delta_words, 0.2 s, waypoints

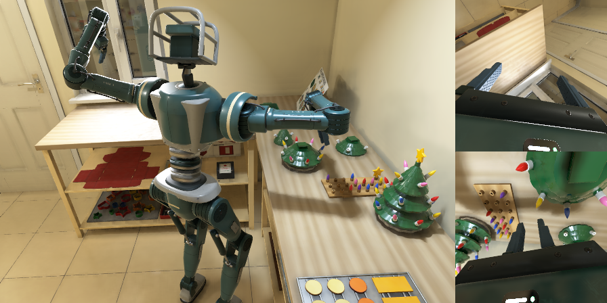R 409 673 1191, 29 95 -12, -19 18 97, 26. L -663 297 1491, -51 77 39, -66 -64 40, 110. Base. Camera 835, -2 51 86, 100 5 0

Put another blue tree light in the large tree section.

R right 37 down 16 near 34 tipaway 3 cw 5 tipleft 2 L right 0 B500500500
